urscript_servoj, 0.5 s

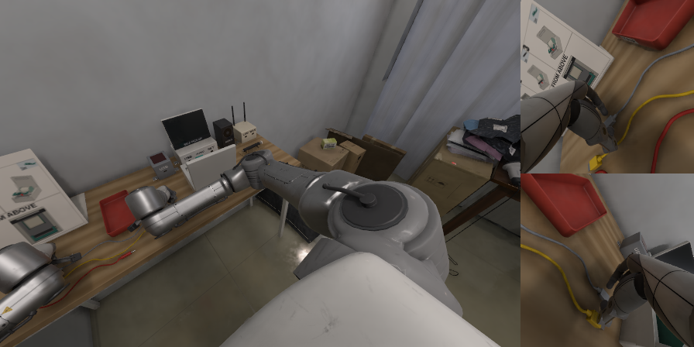R joints 58 28 -78 97 22 -96 76, 659 -84 864, -1 -38 -92, 100 -3 0, 14, tips 16 30 122, 18 72 124, 7 47 80, -11 43 71. L joints 45 52 -66 104 19 -77 59, 676 297 863, 2 37 -93, -100 5 0, 13, tips 16 -30 122, 18 -72 124, 7 -47 80, -11 -44 71. Torso joints 760. Base. Head -42 44. Camera 118 -54 1462, 53 -48 -70, -67 -74 0
servoj([1.0170, 0.4847, -1.3555, 1.6888, 0.3872, -1.6797, 1.3179]) # right
rq_move(221) # right
set_thumb([0.016, 0.030, 0.122]) # right
set_index([0.018, 0.072, 0.124]) # right
set_middle([0.007, 0.047, 0.080]) # right
set_ring([-0.011, 0.043, 0.071]) # right
servoj([0.7843, 0.8995, -1.1503, 1.8147, 0.3373, -1.3488, 1.0343]) # left
rq_move(222) # left
set_thumb([0.016, -0.030, 0.122]) # left
set_index([0.018, -0.072, 0.124]) # left
set_middle([0.007, -0.047, 0.080]) # left
set_ring([-0.011, -0.044, 0.071]) # left
set_torso([0.760])
set_base([0.000, 0.000, 0.0000])
set_head([-0.7328, 0.7680])

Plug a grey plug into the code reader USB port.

servoj([1.0083, 0.4861, -1.3580, 1.6840, 0.3772, -1.6636, 1.3212]) # right
set_thumb([0.017, 0.030, 0.122]) # right
set_middle([0.007, 0.048, 0.080]) # right
servoj([0.7779, 0.8928, -1.1543, 1.8039, 0.3227, -1.3415, 1.0382]) # left
set_index([0.017, -0.072, 0.123]) # left
set_base([0.000, 0.000, 0.0001])
